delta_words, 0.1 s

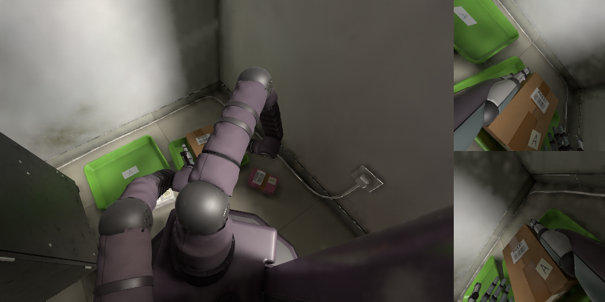R -36 860 551, -96 25 -10, 4 51 86, 29, tips 59 119 83, 27 156 115, 4 171 117, -18 161 111, -41 136 97. L -101 853 524, 62 29 73, 72 -58 -39, 31, tips 61 -118 83, 27 -159 110, 4 -170 116, -18 -162 111, -41 -134 99. Camera 1035, 0 86 52, 100 0 0

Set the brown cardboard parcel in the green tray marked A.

R left 17 down 33 cw 1 open 1t502500500i501504495m500500500r500500500l500499501 L right 4 down 35 away 9 cw 1t499501501i500500500m500500501r500500500l499498497
